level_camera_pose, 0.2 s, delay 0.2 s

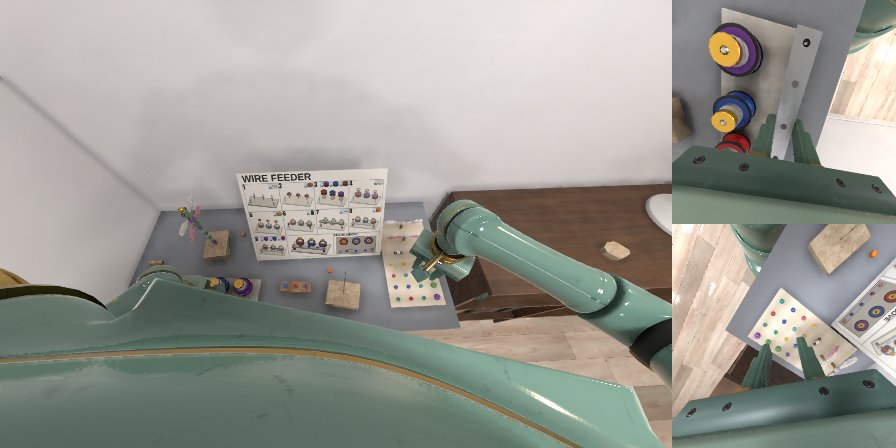R 218 528 186, 0 100 0, -80 0 60, 36. L -358 664 123, 0 100 0, -4 0 -100, 24. Base. Head 12 59. Camera 721, 0 86 52, 100 0 0
R555632297500600500420500560036 L411666281500600500496500400024 B500500500 E500500

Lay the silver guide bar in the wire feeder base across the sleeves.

R555632297500600500420500560035 L410668281500600500496500400038
